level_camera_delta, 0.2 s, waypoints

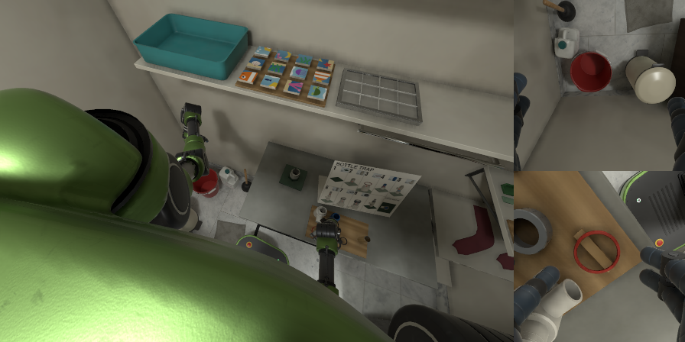R 337 957 131, -2 100 -2, -82 -3 -58, 75, tips 0 -47 145, 12 46 147, -12 46 147. L -344 831 569, 0 100 0, -45 0 -89, 126, tips 0 75 145, 12 -74 147, -12 -74 147. Base. Camera 1029, 0 89 45, 100 0 0

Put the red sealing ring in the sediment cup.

R502518504500500500501t500500500i500500500m500500500 L500500500 B500500500
